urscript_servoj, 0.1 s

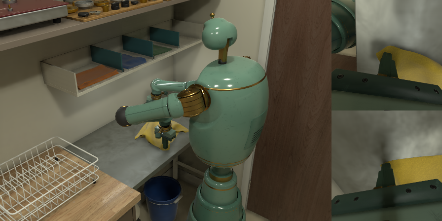R joints 55 7 -36 44 63 -97 -47, 595 -176 874, 9 5 -99, -99 -9 -9, 0. L joints 74 25 -113 114 79 -79 31, 315 67 875, 4 -7 -100, 100 0 4, 0. Torso joints 420. Base. Camera -620 1250 1919, 54 -69 -48, -79 -61 -1
servoj([0.9525, 0.1256, -0.6349, 0.7632, 1.0934, -1.6997, -0.8261]) # right
rq_move(255) # right
servoj([1.2943, 0.4386, -1.9674, 1.9871, 1.3757, -1.3813, 0.5467]) # left
rq_move(255) # left
set_torso([0.420])
set_base([0.000, 0.000, 0.0000])

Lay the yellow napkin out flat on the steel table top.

servoj([0.9464, 0.1280, -0.6343, 0.7675, 1.0943, -1.6981, -0.8258]) # right
servoj([1.2920, 0.4409, -1.9696, 1.9887, 1.3737, -1.3807, 0.5471]) # left
set_base([0.000, 0.000, -0.0001])
